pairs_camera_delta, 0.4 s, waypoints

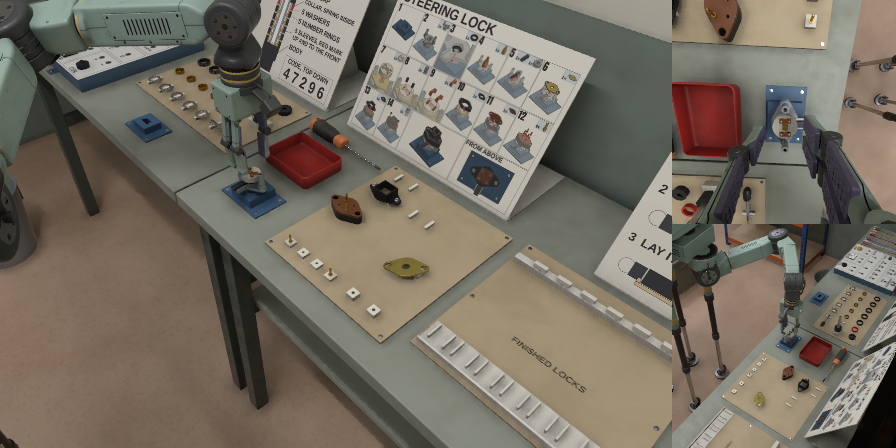R -150 -123 997, 0 73 68, -71 48 -51, 45. Base. Camera 682, 0 -73 -68

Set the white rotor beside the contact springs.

position x=-4 y=+9 z=+11 rotation rx=-0.1 ry=-0.2 rz=+0.3 | base forward=+0 left=+0 turn_left=+0.0
